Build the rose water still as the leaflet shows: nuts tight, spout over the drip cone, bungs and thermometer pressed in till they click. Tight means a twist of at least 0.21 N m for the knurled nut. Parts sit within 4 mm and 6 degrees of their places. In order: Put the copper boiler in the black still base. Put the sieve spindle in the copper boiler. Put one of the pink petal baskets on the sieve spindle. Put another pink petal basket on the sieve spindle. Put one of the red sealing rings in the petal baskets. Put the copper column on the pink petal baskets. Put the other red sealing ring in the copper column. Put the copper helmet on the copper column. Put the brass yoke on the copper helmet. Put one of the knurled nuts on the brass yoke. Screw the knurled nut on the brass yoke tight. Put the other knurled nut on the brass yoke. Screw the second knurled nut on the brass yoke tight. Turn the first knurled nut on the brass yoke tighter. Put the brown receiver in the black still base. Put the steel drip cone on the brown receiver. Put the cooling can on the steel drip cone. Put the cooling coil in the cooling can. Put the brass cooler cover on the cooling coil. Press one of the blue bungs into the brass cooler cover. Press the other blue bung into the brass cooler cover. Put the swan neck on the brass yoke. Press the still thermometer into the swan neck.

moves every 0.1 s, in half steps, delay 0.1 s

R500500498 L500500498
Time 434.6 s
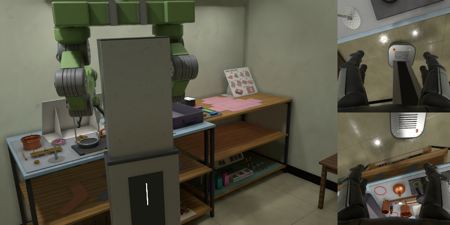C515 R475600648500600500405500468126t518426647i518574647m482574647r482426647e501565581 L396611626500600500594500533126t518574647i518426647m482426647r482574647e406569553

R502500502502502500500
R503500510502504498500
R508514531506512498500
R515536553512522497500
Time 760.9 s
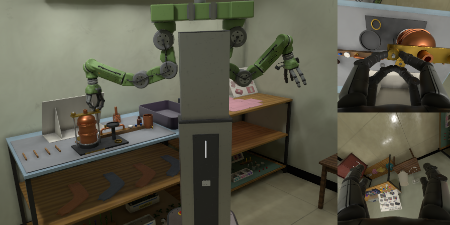C515 R684578690534594503491500600126t518426647i518574647m482574647r482426647e604568684 L384607692500600500422500437019t519517646i518481646m482495645r482504646e458565685

L502498500i503535482
Li503535482
L502498500500504500500i503535482
L504500502500510500500i503535482
L504500502500512500500i503535482
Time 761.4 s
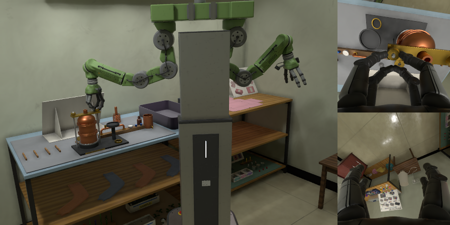C515 R684578690534594503491500600126t518426647i518574647m482574647r482426647e604568684 L384607692500600500423500436019t519517646i518481646m482495645r482504646e458565685

L504498502500514500500i503535482
L502498500500514500500i503535482
L502498500500516500500i503535482
L502498500500512500500i503535482
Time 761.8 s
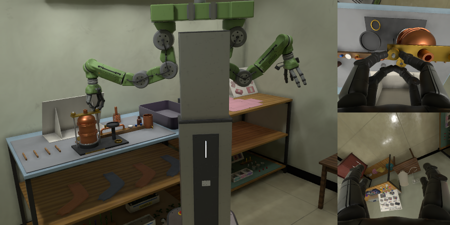C515 R684578690534594503491500600126t518426647i518574647m482574647r482426647e604568684 L384607692500600500418500443019t519517646i518481646m482495645r482504646e458565685

Li504535482
Li504535482
Li504535482
Lt498476488i504535482
Li504535481
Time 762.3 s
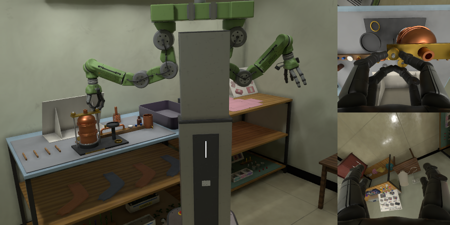C515 R684578690534594503491500600126t518426647i518574647m482574647r482426647e604568684 L384607692500600500416500446019t520517646i518481646m482495645r482504646e458565685

Li504535481
Li504535482
Li504535482
Lt499486495i503521492m500518491r500481490
Lt500499499i500502499m500502499r500498499
Lt500501500i500499500m500499500r500501500
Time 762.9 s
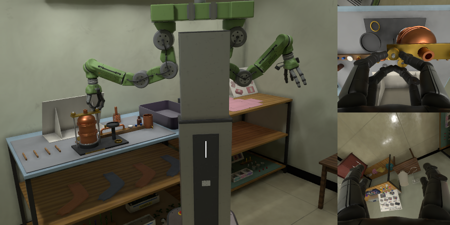C515 R684578690534594503491500600126t518426647i518574647m482574647r482426647e604568684 L384607692500600500416500446020t519517646i518480647m482494645r482505646e458565685

L502500498t500501500i500499500m500499500r500501500
Lt500501500i500499500m500499500r500501500
Lt500502500i500498500m500498500r500502500
L502500500t500509500i500493500m500488500r500511500
Lt499510500i500490499m500483500r500518500
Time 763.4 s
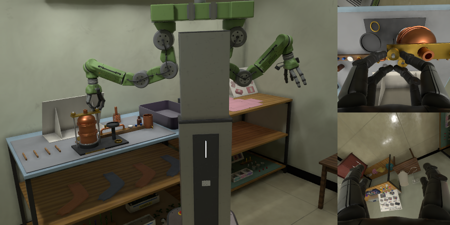C515 R684578690534594503491500600126t518426647i518574647m482574647r482426647e604568684 L384607692500600500415500447026t519520646i518478647m482492646r482507647e458565685

L502492502t499507500i500493500
L504472502t499501500i500499500r500511500
L500454498500494502500t500498500i500503500
Re500502500 L494444492500480504500i500504500e496466498
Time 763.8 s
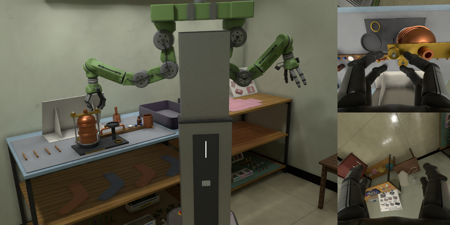C515 R684578690534594503491500600126t518426647i518574647m482574647r482426647e604568684 L385605692500600500415500447043t518528646i518470647m482476646r482524647e458563685

L489448483502458506500i500503500m500499500
L482458473503430510500t500499500
L474476464505408510500
L466486460507396510500e481510489
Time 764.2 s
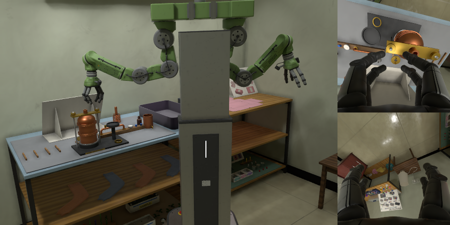C515 R684578690534594503491500600126t518426647i518574647m482574647r482426647e604568684 L382595689495600500434497425037t518527646i518474647m482475646r482526647e457559684

L460494462510392507500e475506488
L456500467510390503500e463502490
Re502500500 L454500471508388496500e448492491
Re500496500 L452500473508388492500e442480491
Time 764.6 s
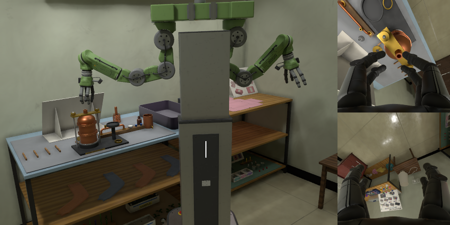C515 R684578690534594503491500600126t518426647i518574647m482574647r482426647e604569684 L374594682490600500504501400036t518526646i518474647m482474646r482526647e451561682

L454502473507390490500
L460508470505390490500
L468510466502390492500
L476514463502388496500
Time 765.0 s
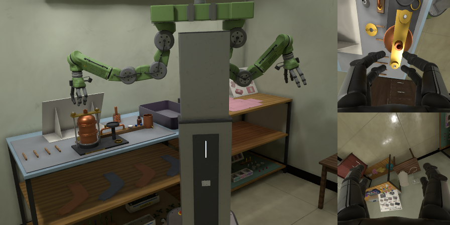C515 R684578690534594503491500600126t518426647i518574647m482574647r482426647e604568684 L365595676498600499574501433036t518526646i518474647m482474646r482526647e439557679

Re500498500 L482518461500390500500e479510483
L488522461500392502500
L492522465500404502500
L494518474500428502500
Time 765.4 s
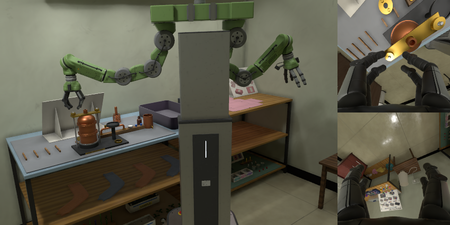C515 R684578690534594503491500600126t518426647i518574647m482574647r482426647e604568684 L360599668501600500600499505036t518526646i518474647m482474646r482526647e433559675

L495512484500456500500
L498504494500480500500
hold
L504498500
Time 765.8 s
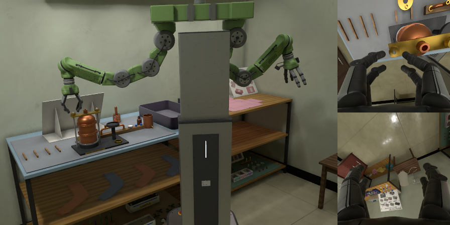C515 R684578690534594503491500600126t518426647i518574647m482574647r482426647e604568684 L358602664501600500591499540036t518526646i518474647m482474646r482526647e431561674

hold
hold
hold
L504510498500498502500e508498500
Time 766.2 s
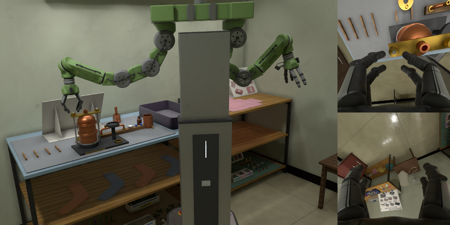C515 R684578690534594503491500600126t518426647i518574647m482574647r482426647e604568684 L359602664501600500591499540036t518526646i518474647m482474646r482526647e432561674

L504520498
L504528498
L504528500
L502516500
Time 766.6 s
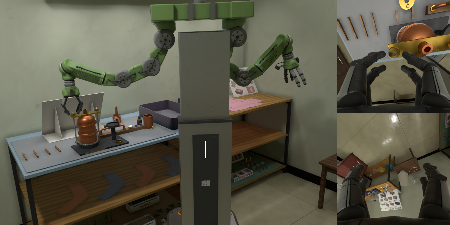C515 R684578690534594503491500600126t518426647i518574647m482574647r482426647e604568684 L359605664500600500591500541036t518526646i518474647m482474646r482526647e433562674

hold
hold
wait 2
L504498500
hold
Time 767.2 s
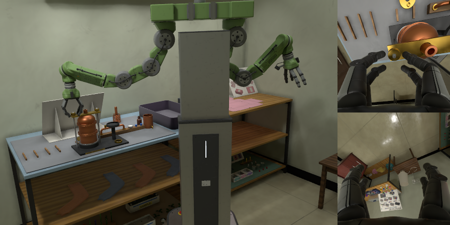C515 R684578690534594503491500600126t518426647i518574647m482574647r482426647e604568684 L359607664500600500591500541036t518526646i518474647m482474646r482526647e434563674

L504498500
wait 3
L502496500500498500500t500495500i500505500m500504500r500495500
hold
Lt500495500i500505500r500495500
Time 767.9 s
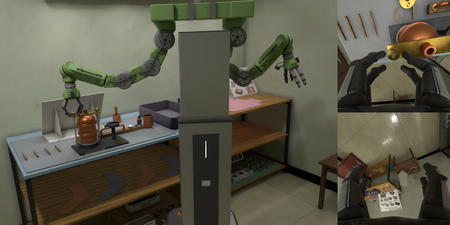C515 R684578690534594503491500600126t518426647i518574647m482574647r482426647e604568684 L359607664500600500591500542032t518524646i518476647m482476646r482524647e434563674

L502498500t500495500i500505500m500504500r500495500
Lt500495500i500505500m500504500r500495500
Lt500501500i500501500r500495500
Lt500501500m500504501r500495500
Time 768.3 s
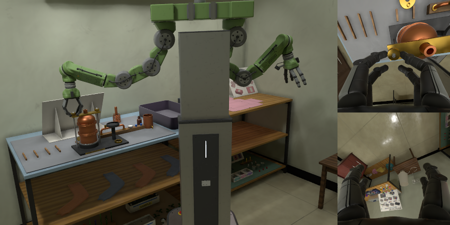C515 R684578690534594503491500600126t518426647i518574647m482574647r482426647e604568684 L359607664500600500591500542025t518520647i518479647m482480646r482518647e434563674

Li500500499m500504500r500495500
Lm500504500r500495500
L502498500m500505500r500495500
Lm500505500r500495500
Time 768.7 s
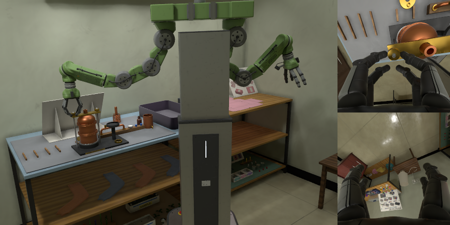C515 R684578690534594503491500600126t518426647i518574647m482574647r482426647e604568684 L359607664500600500591500542027t518521647i518478647m482485646r482512647e434563674

Lm500505500r500495500
Lm500505500r500495500
Lm500505500r500495500
Lm500505500
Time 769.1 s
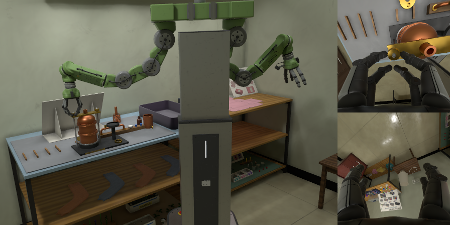C515 R684578690534594503491500600126t518426647i518574647m482574647r482426647e604568684 L359607664500600500591500542027t518521647i518478647m482490647r482507647e434563674

Lm500505500
Lt500490497i500513496m500512494r500488494
Lt500481492i500526490m500524486r500475485
Lt500474487i500535482m500532477r500466476
Lt500475488m500531479
L500496500500504500500m500531479
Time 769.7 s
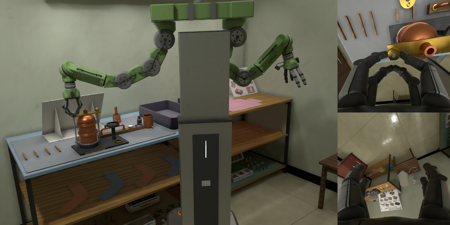C515 R684578690534594503491500600126t518426647i518574647m482574647r482426647e604568684 L359607664500600500591500542021t518518646i518481646m482495645r482504646e434563674

L498496500500516500500
L496496500500532500500
L496496500500540500500t500478491i500530486m500528483r500470481
L496496500502540500500t500483493i500524490m500522487r500476486
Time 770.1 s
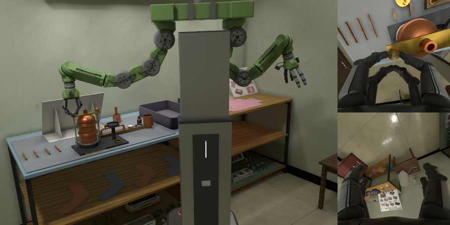C515 R684578690534594503491500600126t518426647i518574647m482574647r482426647e604568684 L358607663500600500596500528020t519518646i518482646m482495645r482504646e433562674

L496496500502540500500
L498496500500540500500
L498496500500542502500t499481492i500527488m500526485r500473483
L496496500500542502500t499479490i500530485m500529482r500470480
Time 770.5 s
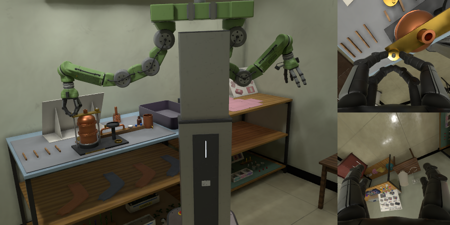C515 R684578690534594503491500600126t518426647i518574647m482574647r482426647e604568684 L357607663501600500600499499020t519517646i518481646m482494646r482504646e432561673

L496496500500542500500t499477489i500534482m500531479r500467477
L498496502500540500500
L498496502500530500500
L500498500500520500500
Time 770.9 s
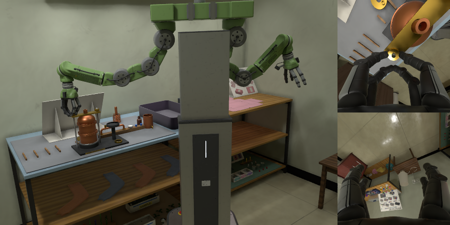C515 R684578690534594503491500600126t518426647i518574647m482574647r482426647e604568684 L356607663500600500596500471019t519517646i518481646m482494645r482504646e431559673

L500498500500514500500
L500498500500514500500
L500498502500514500500
L500498502500514500500
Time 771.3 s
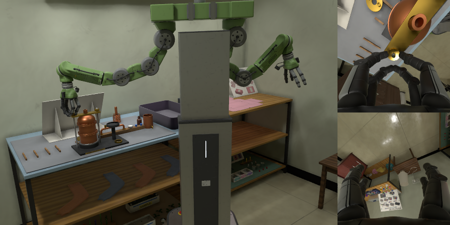C515 R684578690534594503491500600126t518426647i518574647m482574647r482426647e604568684 L356607664500600500592499462019t519517646i518482646m482494645r482504646e431559673

L500498500502514500500
L502498500502516500500
L502498502500516500500
L502498502500514500500
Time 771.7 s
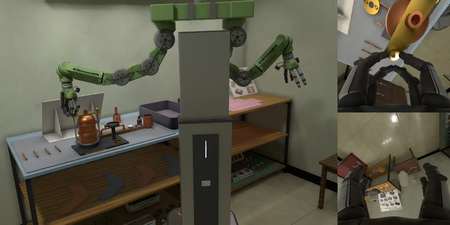C515 R684578690534594503491500600126t518426647i518574647m482574647r482426647e604568684 L355607664500600500588500452019t519517646i518481646m482494645r482504646e430558673

L502498502500514500500
L502498502500514500500
L502498502500516500500
L502498502500516502500
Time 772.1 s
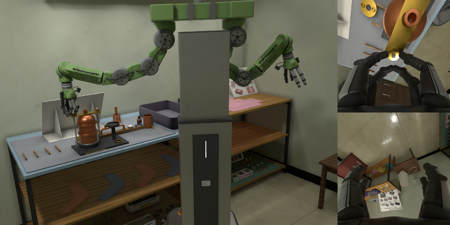C515 R684578690534594503491500600126t518426647i518574647m482574647r482426647e604568684 L355607664501600500583500445019t519517646i518482646m482494645r482504646e430558674

L502498502500516502500
L502496502500514500500
L502496502500514500500
L500498502500514500500
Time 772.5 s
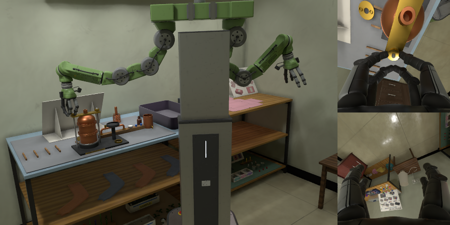C515 R684578690534594503491500600126t518426647i518574647m482574647r482426647e604568684 L355607664500600500578500437019t519517646i518482646m482494645r482504646e430557674

L502496502500516500500
L502496502500516500500
L500498502500516500500
L502496502500514500500
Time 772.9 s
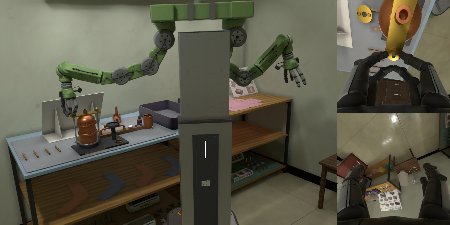C515 R684578690534594503491500600126t518426647i518574647m482574647r482426647e604568684 L354607665500600500571500429019t519517646i518482646m482494645r482504646e430557674

L502496502500514500500
L500498502500516500500
L500496504500526500500
L498496506500534500500
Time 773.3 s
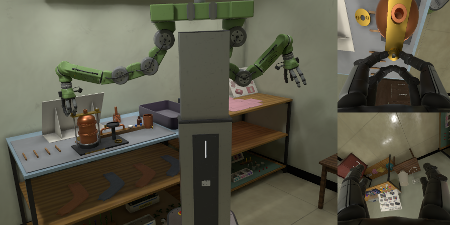C515 R684578690534594503491500600126t518426647i518574647m482574647r482426647e604568684 L354607665500600500563500422019t519517646i518482646m482494645r482504646e430556674

L498496504500532500500
L500496504500522500500
L502496502500516500500i501534482
L502496502500514500500i501533482
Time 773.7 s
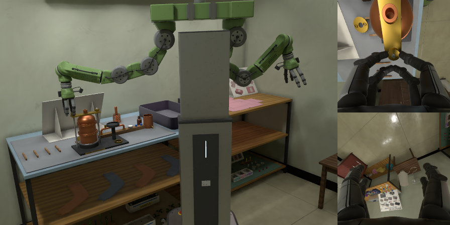C515 R684578690534594503491500600126t518426647i518574647m482574647r482426647e604568684 L353607666500600500547499412019t519517646i518482646m482494645r482504646e429555674

L502496502500514500500i501534482r500467478
L502496502500516500500i501534482
L502496502500516500500i502534482
L502496502500516500500i502534482
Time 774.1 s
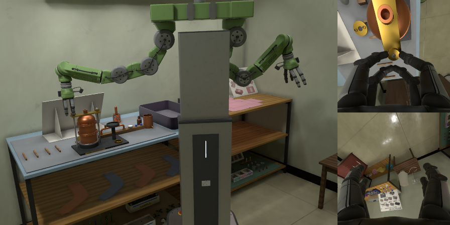C515 R684578690534594503491500600126t518426647i518574647m482574647r482426647e604568684 L353607666500600500539499408019t519517646i518482646m482494645r482504646e429555675

L502498500500500500500i502534482
Li502534482
Li502534482
Li502534482
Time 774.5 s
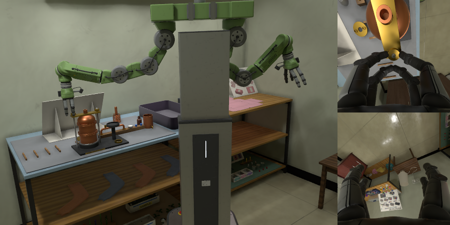C515 R684578690534594503491500600126t518426647i518574647m482574647r482426647e604568684 L353607666501600500538499407019t519517646i518482646m482494645r482504646e429555675

Lt499478490i502534482
Li502534482
L502498500500504500500i502534482
L502498502500510500500i502534482
L502498502500516500500i502534482
L502498502500516500500i502534482
L502498502500516500500i502534482
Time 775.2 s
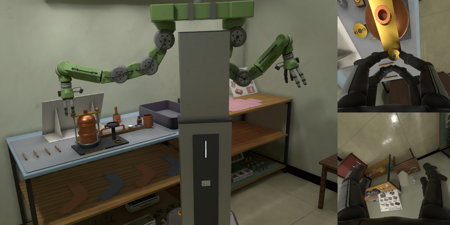C515 R684578690534594503491500600126t518426647i518574647m482574647r482426647e604568684 L353607666501600499533499406019t519517646i518482646m482494645r482504646e429555675

L502496502500516500500i502534482
L502496502500512500500i502534482
Li502534482
Li502534482
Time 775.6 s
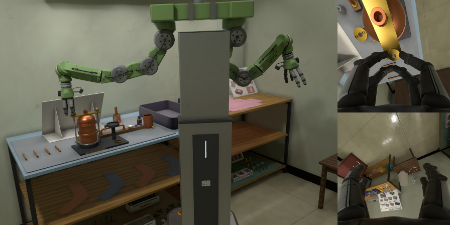C515 R684578690534594503491500600126t518426647i518574647m482574647r482426647e604568684 L353607667501600499524499403019t519517646i518482646m482494645r482504646e429554675

Li502534482
Li502534482
Li502534482
Li503534482
Li503534482
Li503534482
L502498500500508500500i503534482
L502498502500514500500i503534482
L502496502500518500500i503534482
L502496502500518500500i503534482
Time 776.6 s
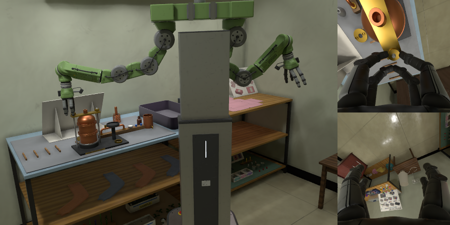C515 R684578690534594503491500600126t518426647i518574647m482574647r482426647e604568684 L353607667501600499520499402019t519517646i518482646m482494645r482504646e429554675

L502496502500514500500i503534482
Li503534482
Li503534482
Li503534482
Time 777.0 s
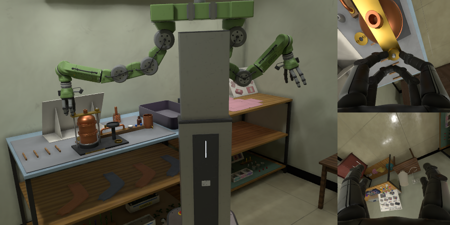C515 R684578690534594503491500600126t518426647i518574647m482574647r482426647e604568684 L353607667501600499512499401019t519517646i518482646m482494645r482504646e429554675

Li503534481
Li503534481
Li503534482
Li503534482
Li503534482
Li503534481
Li503534481
Li504534482
L502494500i504534482
Li504534482
Li504534481
Li504534481
L502496500500504500500i504534481
L502496500500512500500i504534481
L502496502500518500500i504534481
L502496502500522500500i504534481
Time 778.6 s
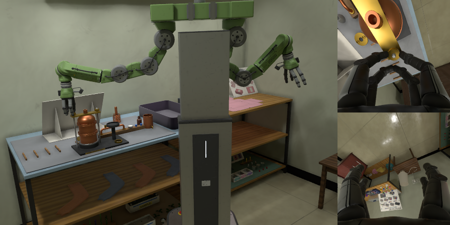C515 R684578690534594503491500600126t518426647i518574647m482574647r482426647e604568684 L353607668500600499509499400020t519517646i518482646m482494645r482504646e429554675

L502496504500522500500i504534481
L502496504500522500500i504534481
L504498504500522500500i504534481
L504498504502522500500i504534481
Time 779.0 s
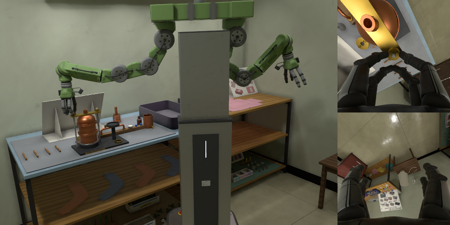C515 R684578690534594503491500600126t518426647i518574647m482574647r482426647e604568684 L353607668500600499495499400020t519518646i518482646m482494645r482504646e429554676

L502498502500522500500i504534481
L502496502500520500500i504533482
L502496502500520500500i504534482
L502496504500522500500i505534481
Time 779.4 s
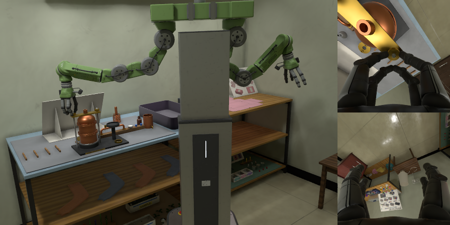C515 R684578690534594503491500600126t518426647i518574647m482574647r482426647e604568684 L353607669500600499481499402020t519518646i518482646m482494645r482504646e429553676

L502496504500520500500i505534481
L502496502500512500500i505534481
Li505534482
Li505534482
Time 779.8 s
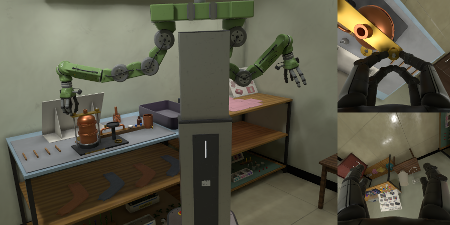C515 R684578690534594503491500600126t518426647i518574647m482574647r482426647e604568684 L353607669500600499471499404020t519518646i518482646m482494645r482504646e429553676

Li505534481
Lt499485494i503523490m500522488r500477487
L504494500t500496499i501506499m500506498r500494498
Lt500501500i500499500m500499500r500501500
L504496498t500501500i500499500m500499500
Lt500501499i500498499m500499499r500501499
Lt500502499i500498499m500498499r500502499
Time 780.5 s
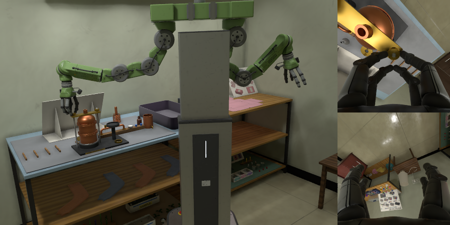C515 R684578690534594503491500600126t518426647i518574647m482574647r482426647e604568684 L353607669500600499470499405025t520520647i518479646m482492646r482506647e429553676

L502500500t499507500i500494500m500491500r500509500
Lt499509500i500490500m500483500r500517500
L502494502t499506501i500492501m500485501r500517501
L504476500t499501500i500497500r500513500
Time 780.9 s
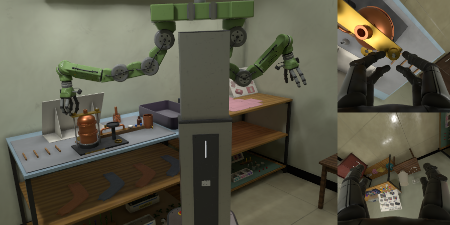C515 R684578690534594503491500600126t518426647i518574647m482574647r482426647e604568684 L353607669500600499470499405039t519527646i518472646m482482646r482517646e429553676

L506458502500502500500t500498500i500502500m500495500
L510446507500504500500i500504500m500498500
L515446517500508500500r500501500
L524464537500516500500
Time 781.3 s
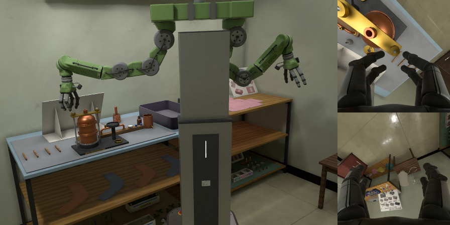C515 R684578690534594503491500600126t518426647i518574647m482574647r482426647e604568684 L354598670500600499468499405038t519527646i518473646m482475646r482526646e430550676

L538486560500528500500
L555498585502538502500
L566504604502544502500
L572510610500548502500
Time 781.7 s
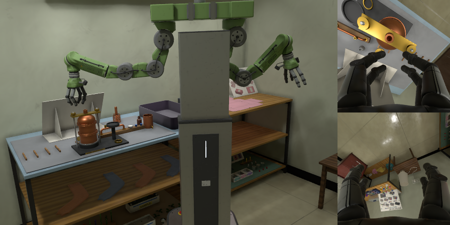C515 R684578690534594503491500600126t518426647i518574647m482574647r482426647e604568684 L362595684498600500448499414036t519526646i518474646m482475646r482526646e436552682

L574518609500552502500
L576526601500556500500
L581534593498560498500
L583542587498564498500
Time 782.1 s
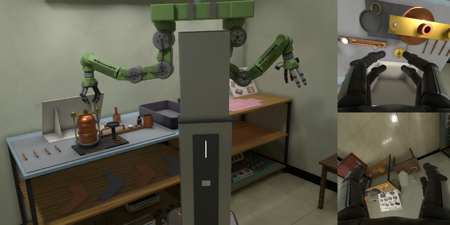C515 R684578690534594503491500600126t518426647i518574647m482574647r482426647e604568684 L377600706496600500421497439036t519526646i518474646m482475646r482526646e450558690

L587548583498568498500e567524516
L592554578500570496500e568524508
L592556572500572496500e564524504
L590558570498572496500e558526501
